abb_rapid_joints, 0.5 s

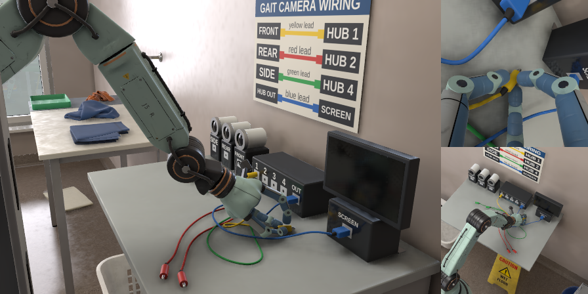R joints 11 38 105 16 -22 52, 652 -160 19, 74 -26 -62, 0 -92 39, 12, tips 0 -15 146, 10 6 144, -12 8 146. Torso joints 287. Base. Camera 166 -791 427, 45 84 -29, 88 -47 0
MoveAbsJ [11.0,37.5,105.1,15.8,-21.8,51.8], vmax, fine, tool0;
g_MoveTo 11.8;
Set_thumb [0.0,-15.0,145.8];
Set_index [10.3,5.9,144.2];
Set_middle [-12.3,8.4,145.7];
Set_torso [286.8];
Set_base [0.0,0.0,0.0];

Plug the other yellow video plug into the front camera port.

MoveAbsJ [10.6,35.2,104.8,18.8,-19.3,49.0], vmax, fine, tool0;
g_MoveTo 8.4;
Set_thumb [0.0,-12.6,144.8];
Set_index [10.6,6.0,144.2];
Set_middle [-10.3,5.9,144.7];
Set_base [0.2,0.0,0.0];
